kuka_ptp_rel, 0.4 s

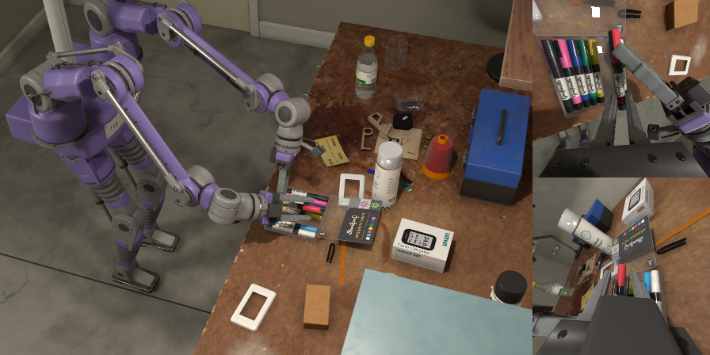R joints 19 59 135 64 58 -20, 734 -243 80, 72 55 -42, 4 -64 -77, 37. L joints -24 70 100 25 76 20, 658 -229 78, 0 -47 -88, 0 -88 47, 15. Torso joints 332. Camera 1042 -1345 1456, -24 63 -74, 95 32 -3

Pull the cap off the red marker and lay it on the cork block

R: PTP_REL {A1 -0.67, A2 1.04, A3 -0.59, A4 -0.20, A5 -0.59, A6 0.36}
L: PTP_REL {A1 0.02, A2 0.12, A3 -0.09, A4 0.01, A5 0.02, A6 0.00}
L: GRIP(0.0)
